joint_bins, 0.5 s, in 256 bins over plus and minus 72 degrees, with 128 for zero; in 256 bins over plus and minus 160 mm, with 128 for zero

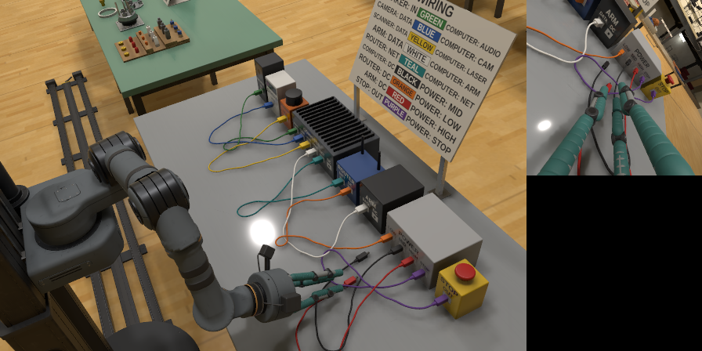R joints -9 89 66 92 -73 -77 137, 551 -348 51, 91 6 -42, 41 3 91, 25. Torso joints 714. Base. Camera 241 -908 963, 23 70 -67, 90 -42 -12

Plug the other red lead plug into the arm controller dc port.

129 118 133 120 131 131 131 48 129 128 128 128
